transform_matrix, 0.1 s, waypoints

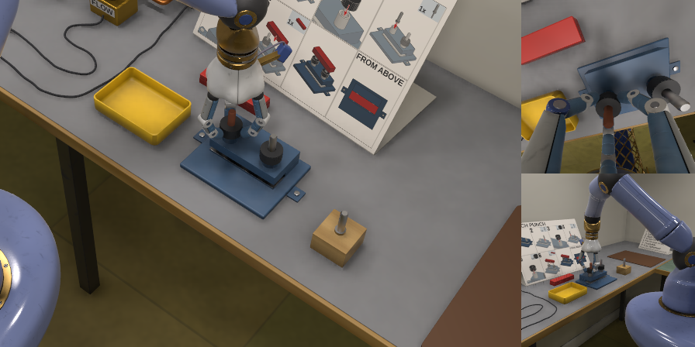R 542 -93 72, 0 0 -100, -73 -68 0, 32, tips 0 -23 147, 21 12 148, -21 13 148. Base. Camera -217 -631 1104, 53 33 -78, 60 -79 8
matrix: 0.684 -0.730 -0.001 0.542 -0.730 -0.684 0.004 -0.093 -0.004 -0.002 -1.000 0.072; gripper: 0.032; thumb: 0.000 -0.023 0.147; index: 0.021 0.012 0.148; middle: -0.021 0.013 0.148
base: 0.000 0.000 0.000

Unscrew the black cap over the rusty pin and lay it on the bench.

matrix: 0.651 -0.759 0.000 0.541 -0.759 -0.651 0.003 -0.094 -0.002 -0.002 -1.000 0.072; gripper: 0.016; thumb: 0.000 -0.022 0.145; index: 0.015 0.009 0.144; middle: -0.017 0.010 0.144
